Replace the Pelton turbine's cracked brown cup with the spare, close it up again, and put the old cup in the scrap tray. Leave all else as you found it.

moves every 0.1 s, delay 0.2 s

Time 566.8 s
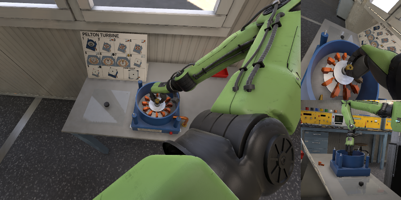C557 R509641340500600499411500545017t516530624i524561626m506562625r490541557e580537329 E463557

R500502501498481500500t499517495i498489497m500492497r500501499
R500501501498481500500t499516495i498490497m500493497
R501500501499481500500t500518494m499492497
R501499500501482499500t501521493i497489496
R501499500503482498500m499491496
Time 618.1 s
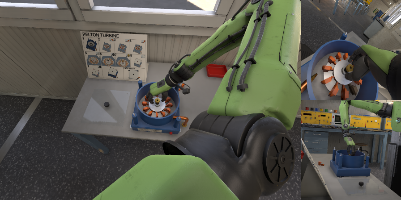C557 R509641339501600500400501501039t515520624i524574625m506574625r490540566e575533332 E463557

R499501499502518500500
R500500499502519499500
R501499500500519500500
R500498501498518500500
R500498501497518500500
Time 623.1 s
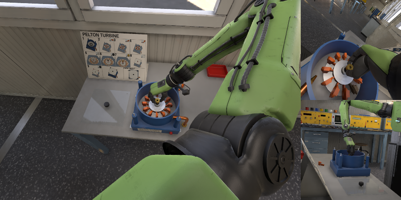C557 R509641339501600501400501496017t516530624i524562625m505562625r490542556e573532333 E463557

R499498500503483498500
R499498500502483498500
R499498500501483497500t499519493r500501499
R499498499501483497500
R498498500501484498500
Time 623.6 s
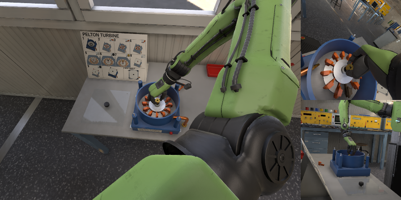C557 R510641339504600507408507461017t516531624i524563626m505562626r490542556e561527338 E463557

R499498500501485498500
R498498500500485498500
R498498500500486498500
R498498500500486499500
R498498500500490499500
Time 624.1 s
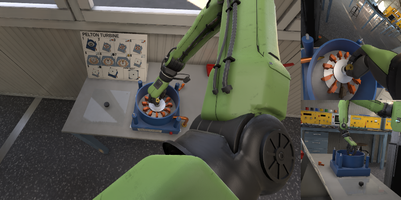C557 R510641339506599509423510437017t515530624i524563626m505562625r490543555e550524341 E463557

R498498500500495499500
hold
R499498500500500500500
hold
hold
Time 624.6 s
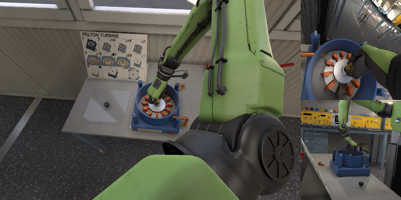C557 R510641339505599509431510428017t515530624i524563626m505562625r490543555e547524341 E463557

Rt499510497i499494498m501495498
Rt500500501i500499500m500499500
Rt500498500i500501500m500501500
Rt500498500i500503500m499503500
Rt500497499i500504499m500504499
Rt500493500i500509500m500509500r500499503
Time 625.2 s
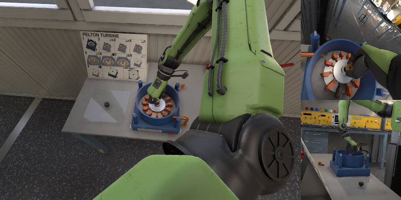C557 R510640340505599509431510428022t515527624i524565626m505564626r490543555e547524341 E463557

Rt500492500i500509500m501509500r500499505
Rt500495500i500506500r500499505
Rr500499505
Rt500499500r500499505
R500500499500503500500r500499504
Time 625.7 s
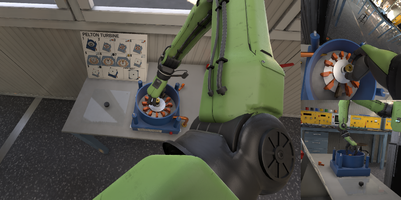C557 R510640340505599509431510428039t515520624i524574625m506574626r490542561e547523341 E463557

R500500499501508501500r500499503
R500500500501512501500
R500500500501514501500
R500500500500515501500
R500500500500515502500
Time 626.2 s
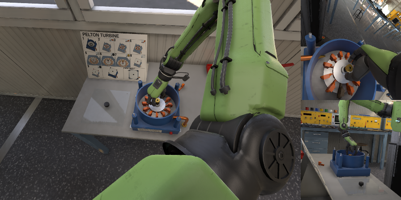C557 R510641339506599510421510440040t515519624i524574625m506574626r490540566e552524340 E463557

R500500500499515502500
R500500500499516502500
R500500500499517502500
R500501500498517503500
R501500500498517503500
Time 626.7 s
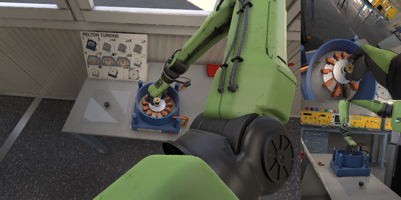C557 R509641339505600507406507465040t515519624i524574625m506574626r490540566e563527337 E463557

R501500501498518503500
R500501501497518502500
R500502500497518502500
R500502501497518502500
R500501500498518502500
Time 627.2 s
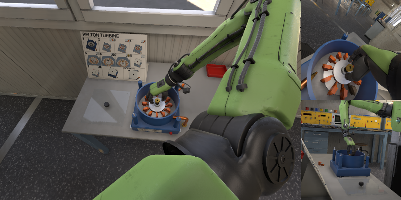C557 R509641340501600501400501497040t515519624i524574625m506574626r490540566e573532333 E463557

R499501499500518501500
R499501499502519499500
R499500500502519499500
R500499500500518500500
R500498500498518501500
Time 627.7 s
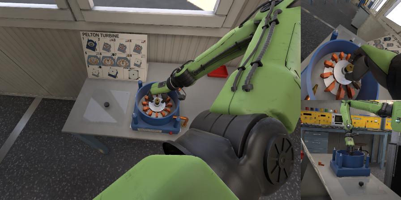C557 R509642340501600500404501528040t515519624i524574625m506574626r490540566e579536331 E463557

R501498501497518500500
R500499501496518499500
R499499501495517498500
R499500500496517497500
R499500499498517496500
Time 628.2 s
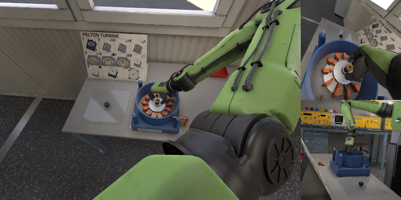C557 R509641340500600494420504560040t515519624i524574625m506574626r490540566e577535331 E463557

R499500500499516495500
R499501500501516495500
R499501500502515496500
R499501499503515498500
R500500499504514500500
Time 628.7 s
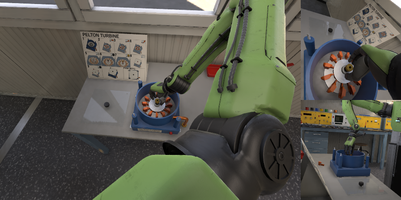C557 R509642340506600492442510581040t515519624i524574625m506574626r490540566e559528339 E463557

R500500498504513501500
R500500499503510501500
R499500500502505501500
hold
hold
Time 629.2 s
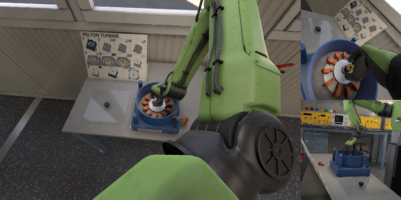C557 R509641340504600497459504591040t515519624i524574625m506574626r490540566e546528343 E463557

Rt500505500i500495500m500494500
hold
Ri500495500m500494500
Rt500503500i500495500m500494500
Rt500503500i500495500m500494500
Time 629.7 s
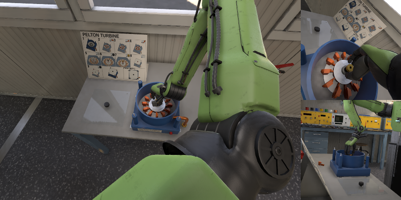C557 R509642340504600497459504591031t515524624i524570625m506569626r490540566e546528343 E463557

Rt500503500i500495500m500494500
Rt500504500i500495500m500494499
Rt500504500i500495500m500499499
Rt500499500i500495500
Rt500503499i499498499m500496498
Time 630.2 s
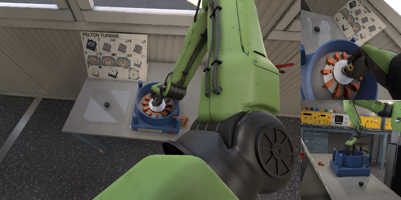C557 R509642340504600497459504591020t515527624i524562626m506563626r490540566e546528343 E463557

Rt501511497i499495498m500492497r500500498
Rt501517496i498492497m500490497r500500497
R500500499499497500500t501515496m500492497
R500500499498492499500m500492497r500500497
R500500500497488499500r500500497
R500500500496486500500
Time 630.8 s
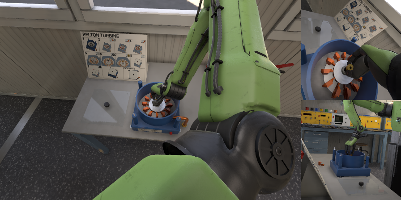C557 R509642340505600496455506589018t516529624i524561625m506562625r490540563e549528342 E463557

R501499500496485501500t500516495i499492497m499491496r500500497
R501499500497485503500t500514496i499493498m499492497
R501499500499484504500t499516495i498491497m500491496r500501497
R501499499500484505500t499517495i498490497m500490496
R501499499502483505500t499519493i498489496m500489495
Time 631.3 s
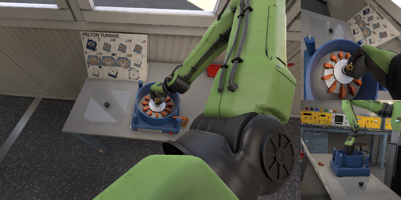C557 R509641340504600491432509573018t517529624i524562625m506562625r490541558e567530336 E463557

R501499498504483504500r500501499
R500500498505482503500
R500500499504482501500t499518494r500501499
R499501499504482500500
R499502499503482499500
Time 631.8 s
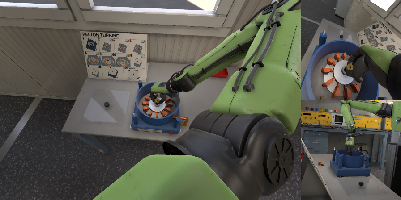C557 R509641340500600498412501548017t516530623i524562625m506562625r490542556e581537329 E463557

R500502500501482500500t499515496i498491497m500490496r500501500
R500501500498481500500t499518495i498491497m500489496
R501500500498481500500t500519494i498490497
R501500500500481500500
R501499500501481499500i499491497
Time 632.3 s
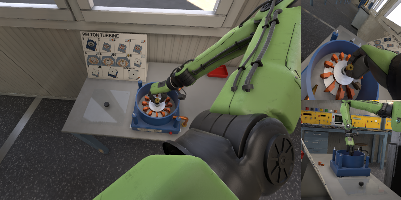C557 R509641340500600499401500516017t515529624i524561625m506561625r490543556e577535331 E463557

R500499500502482498500t499513496i499494498m500492496
R500499500503482497500
R500499500503482497500t500515496i498492498m499490496
R500498500503482497500t500517494i498491497m499489495
R500498500502482498500t500519494i498490497m499488495
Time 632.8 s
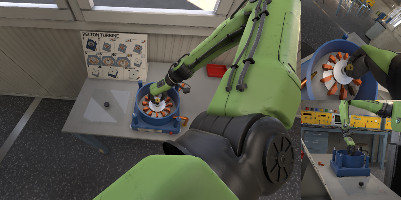C557 R510641339503600503402503483018t515529624i524562625m506562625r490543556e569530335 E463557

R499498500502483498500i498489496
R498498500502483498500
R498498500502484497500
R499498500501484497500
R499498500500484498500
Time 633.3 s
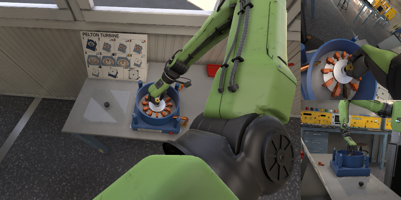C557 R510641339505600508412508453017t515530624i524561625m505562626r490543556e559526338 E463557

R499498501500485498500
R499498501500486499500
R499498500500487499500
R498498501500490499500
R498498501500495499500
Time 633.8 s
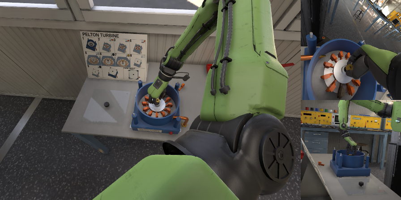C557 R510641339505599509428510432017t515530624i524562625m505562626r490543556e549524341 E463557

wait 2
Rt499510497i499495498m500494497
Rt501500500i500499500m500499500
Rt500498500i500501500m500501500
Rt500497500i500502500m500502500
Rt499497500i500503500m500504500
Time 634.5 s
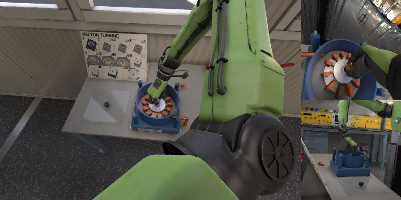C557 R510640339505599509431510428020t516528624i525563626m505563626r490543556e547524341 E463557

Rt499493500i499509500m500509500r500499502
Rt499493500i499511499m500510499r500498506
R500500499i499507499m501507499r500497507
Rt500498500r500498506
Rr500499504
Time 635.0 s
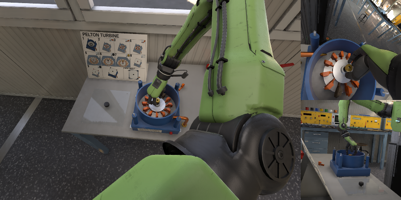C557 R510640340505599509431510428037t515521624i524573625m505572625r490542560e547523341 E463557

R500500500500503500500
R500500500501508501500r500500502
R500500499501512501500
R501500499501514501500
R500500499500515501500
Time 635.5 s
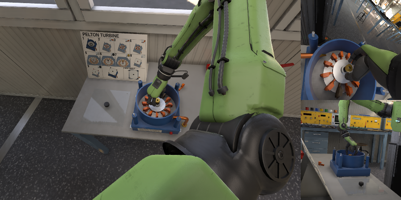C557 R510640339505599510426510434040t515520624i523574625m506574625r490540566e551524340 E463557

R500500499500515502500
R500501500499515502500
R501500500499516502500
R500500500499517502500
R500500501498517503500
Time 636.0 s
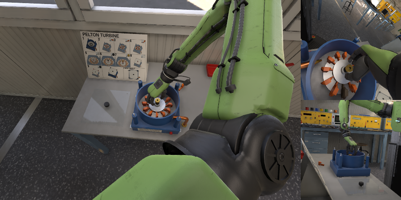C557 R510641339505600508410508457040t515520624i523574625m506574625r490540566e561527338 E463557

R501500501498517503500
R501501501497518503500
R500501500497518502500
R500501500497518502500
R500501500498518502500
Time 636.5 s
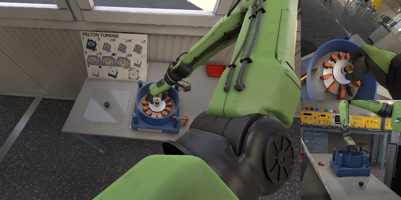C557 R509641339502600502401502487040t515520624i523574625m506574625r490540566e572531334 E463557

R500502500498518502500
R500502500500518500500
R499501499502519499500
R499499499502519499500
R500498500500518500500
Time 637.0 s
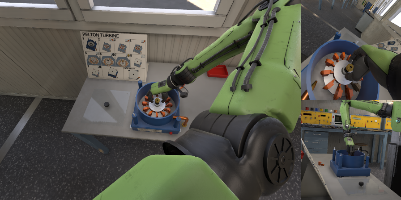C557 R509642340500600499402500521040t515520624i523574625m506574625r490540566e578536331 E463557

R501498501498518501500
R501498501497518501500
R500498500496518499500
R500499501495517498500
R499499501496517497500
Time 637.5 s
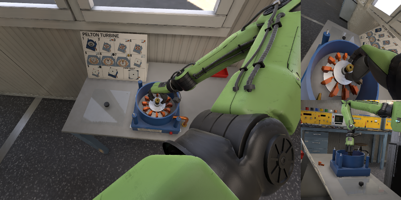C557 R509641340499600497415501552040t515520624i523574625m506574625r490540566e579536330 E463557

R499500500497517495500
R499500500499516495500
R499500499501515496500
R499500499502515497500
R499500499503515498500
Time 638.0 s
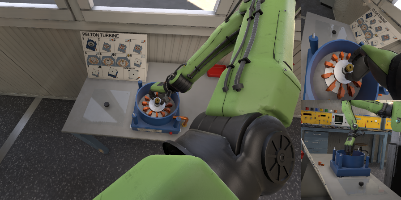C557 R509641340504600492435509576040t515520624i523574625m506574625r490540566e564529337 E463557

R499501500504514499500
R500501500504513500500
R500501499503510501500
R500500499501505501500
hold
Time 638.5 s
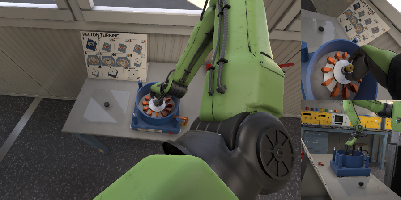C557 R509641340505600496455506589040t515520624i523574625m506574625r490540566e549528342 E463557

hold
Rt500505500i500497500m500496500
hold
Ri500497500m500496500
Rt500504500i500497500m500496500
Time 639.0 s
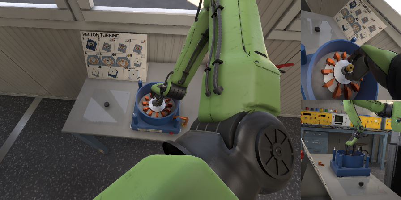C557 R508641340503600497459504591036t515522624i523573625m506572625r490540566e547528342 E463557

Ri500497500m500496500
Rt500504500i500497500m500496500
Rt500504500i500497500m500496500
Rt500504500i500497500m500496500
Rt500499500i500497500m500496500
